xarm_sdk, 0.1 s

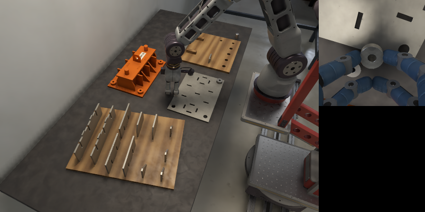R 727 233 61, 0 -1 -100, -32 95 -1, 23, tips 18 -19 146, 18 20 146, -18 6 142, -18 -7 142. Base. Camera 469 967 840, 27 -60 -75, -92 -40 0
arm.set_servo_cartesian([727.2, 232.5, 60.8, -179.6, -0.2, -161.1])
arm.set_gripper_position(158)
arm.move_thumb(18.3, -19.1, 146.3)
arm.move_index(18.4, 20.2, 146.4)
arm.move_middle(-18.4, 6.5, 141.7)
arm.move_ring(-18.4, -6.6, 141.8)
base.move(0.0, 0.0, 0.0)

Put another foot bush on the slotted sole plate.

arm.set_servo_cartesian([719.3, 276.1, 51.8, -180.1, 0.2, -168.6])
arm.set_gripper_position(57)
arm.move_thumb(18.4, -6.6, 142.2)
arm.move_index(18.4, 2.4, 140.3)
arm.move_middle(-18.4, 3.8, 140.4)
arm.move_ring(-18.4, -3.3, 140.3)
base.move(0.0, 0.3, 0.0)
